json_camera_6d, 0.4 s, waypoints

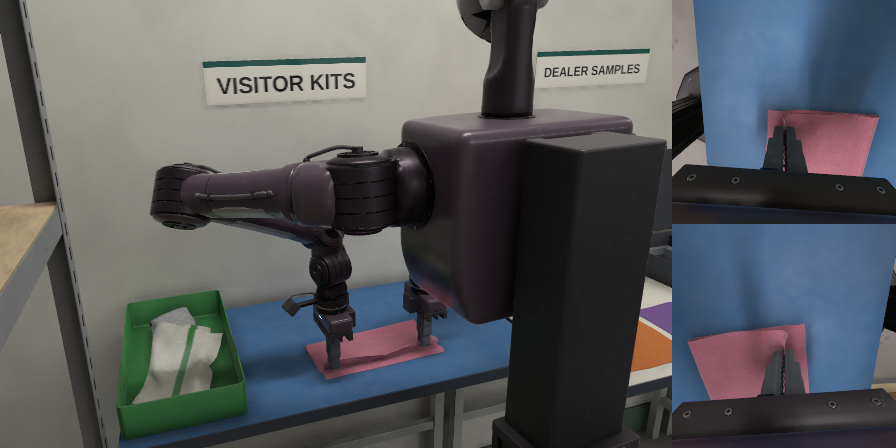R 193 254 1182, 3 95 30, 34 27 -90, 2. L -5 283 1104, 3 95 30, -34 -27 90, 2. Base. Camera 628, -3 -95 -30
{"right": {"position": [0.193, 0.254, 1.182], "rotation": [0.941, -0.125, 0.315, 0.338, 0.275, -0.900], "gripper": 0.002}, "left": {"position": [-0.005, 0.283, 1.104], "rotation": [-0.940, 0.130, -0.314, -0.339, -0.274, 0.900], "gripper": 0.002}, "base": [0.000, 0.000, 0.000]}

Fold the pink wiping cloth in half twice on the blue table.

{"right": {"position": [0.192, 0.247, 1.182], "rotation": [0.940, -0.125, 0.316, 0.339, 0.276, -0.899], "gripper": 0.004}, "left": {"position": [-0.006, 0.276, 1.105], "rotation": [-0.940, 0.130, -0.315, -0.339, -0.274, 0.900], "gripper": 0.000}, "base": [0.000, 0.000, 0.000]}
